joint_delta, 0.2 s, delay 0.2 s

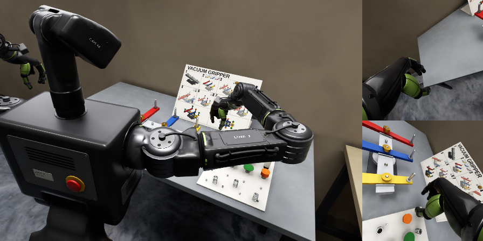R joints 104 72 -103 100 105 -54 -18, 492 -317 134, 0 0 -100, 74 67 0, 25, tips 15 19 124, 15 75 125, 6 43 74, -10 40 66, -22 39 59. L joints 84 104 -51 124 96 -82 23, 328 421 265, 0 0 -100, -100 0 0, 42, tips 15 -19 124, 23 -76 125, 6 -76 125, -10 -40 66, -21 -39 59. Torso joints 408. Base. Camera -357 -344 660, 83 18 -53, 25 -97 6

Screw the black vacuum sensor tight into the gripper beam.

R459490464426425582602501t500500500i500500500m500500500r500500500l500501499 L501499501499501498500501t500500500r500500500l500500500 B500500500
